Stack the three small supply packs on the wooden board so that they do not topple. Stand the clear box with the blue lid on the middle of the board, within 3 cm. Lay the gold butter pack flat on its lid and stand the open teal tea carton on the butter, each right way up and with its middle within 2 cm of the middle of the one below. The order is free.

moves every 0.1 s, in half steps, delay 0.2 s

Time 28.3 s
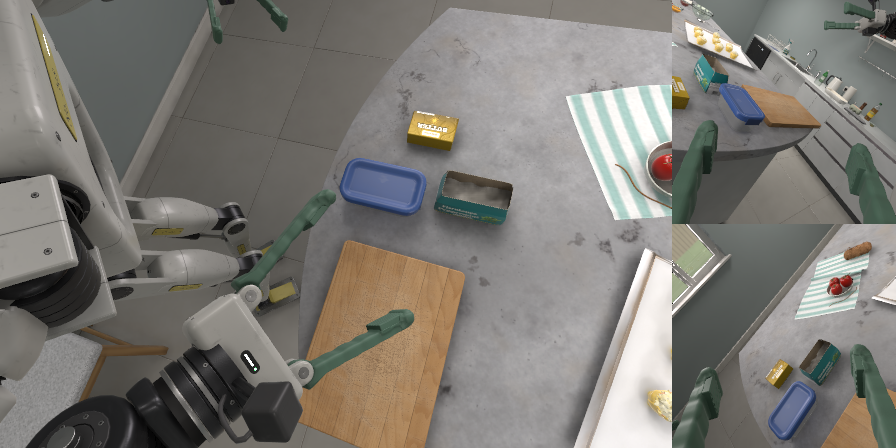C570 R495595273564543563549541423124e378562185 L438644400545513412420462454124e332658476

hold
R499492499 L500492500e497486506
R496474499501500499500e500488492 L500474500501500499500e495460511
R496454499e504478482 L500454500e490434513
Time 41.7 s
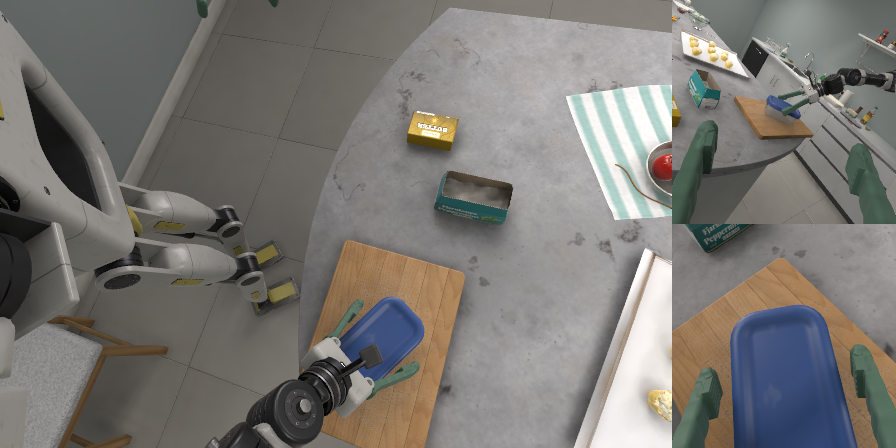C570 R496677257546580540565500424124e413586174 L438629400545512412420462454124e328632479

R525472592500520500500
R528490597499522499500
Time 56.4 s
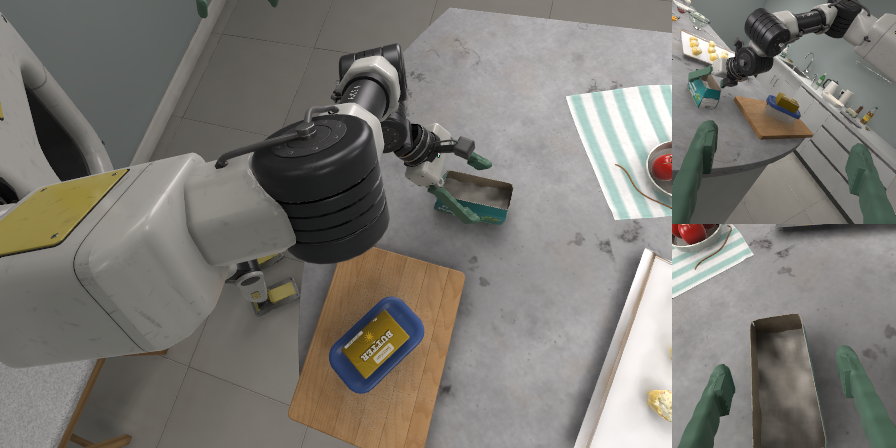C570 R544683322567571478469500405100e487579285 L438629400545513412420462454124e328632479

R507522498
R503510500
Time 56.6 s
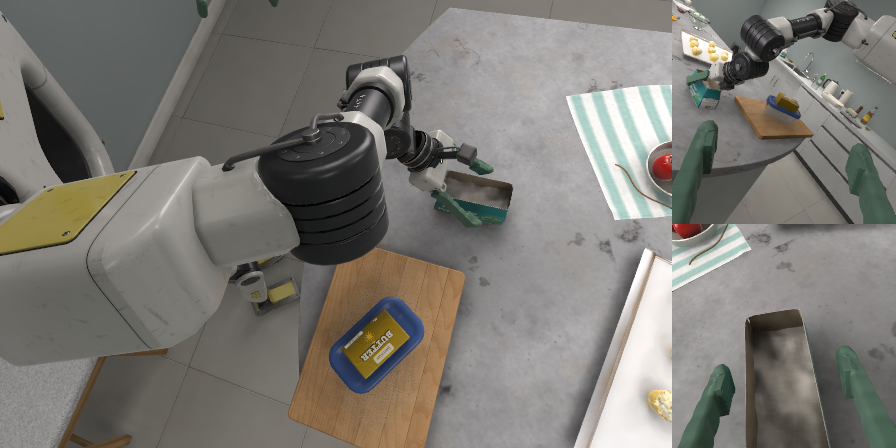C570 R545686321567571478469500405100e487581285 L438629400545513412420462454124e328631479

R500504500
hold
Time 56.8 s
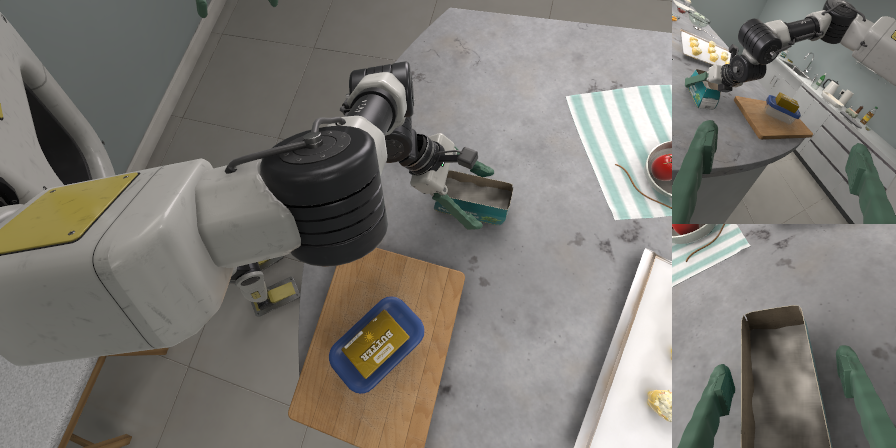C570 R546688321567571479470500405100e486583285 L438629400545513412420462454124e328631479

R500500500500500500460
R500500500500500500460
R500500500500500500460
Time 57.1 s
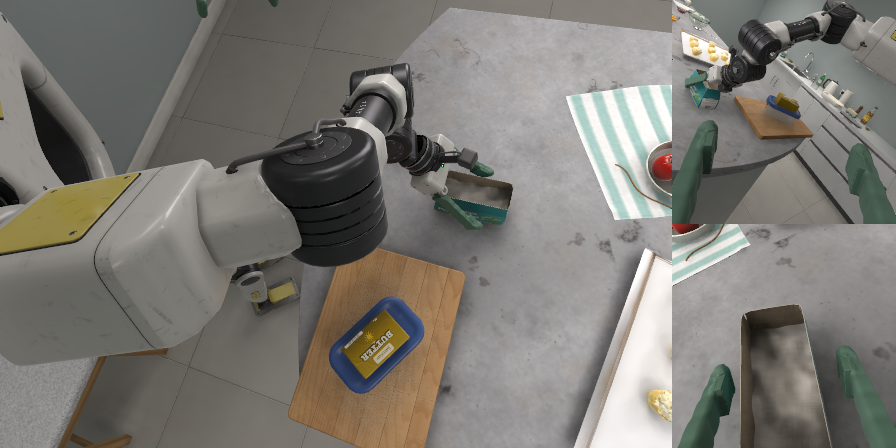C570 R546688321567571479470500405100e486583285 L438629400545512412420462454124e328631479

R500500500500500500465
hold
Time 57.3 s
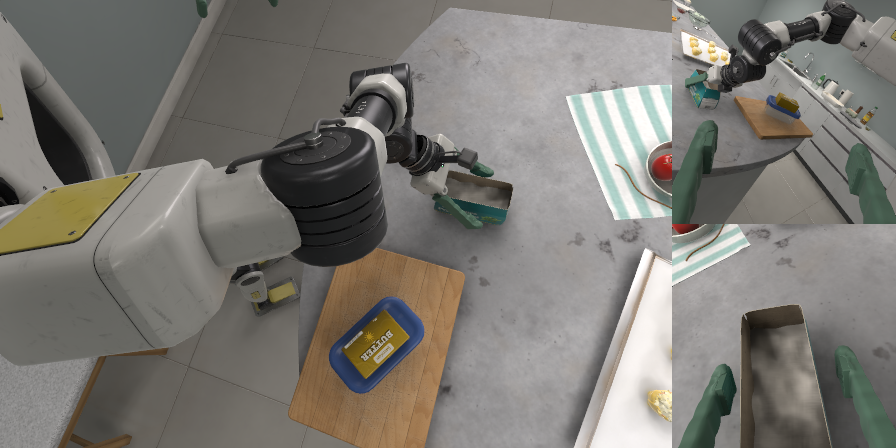C570 R546688321567571479470500405086e486583285 L438629400545512412420462454124e328631479

hold
hold
